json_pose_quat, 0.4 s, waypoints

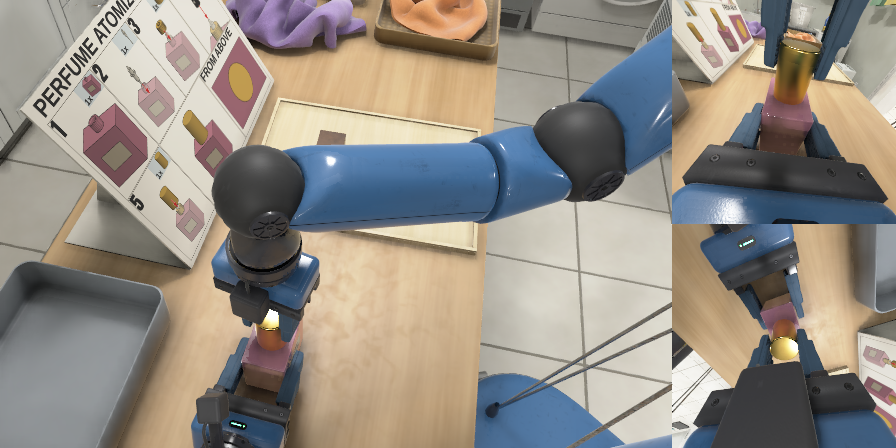R 552 106 117, 0 0 -100, 100 -10 0, 37. L 551 122 44, 5 -97 -24, -100 -5 1, 56. Base. Camera 423 382 703, 13 -58 -80, -96 -29 5
{"right": {"position": [0.552, 0.106, 0.117], "rotation": [0.001, 0.741, 0.672, -0.001], "gripper": 0.037}, "left": {"position": [0.551, 0.122, 0.044], "rotation": [0.427, 0.571, -0.542, 0.445], "gripper": 0.056}, "base": [0.000, 0.000, 0.000]}

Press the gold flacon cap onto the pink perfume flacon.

{"right": {"position": [0.552, 0.107, 0.117], "rotation": [0.000, 0.740, 0.672, 0.000], "gripper": 0.071}, "left": {"position": [0.551, 0.121, 0.043], "rotation": [0.426, 0.571, -0.543, 0.445], "gripper": 0.050}}
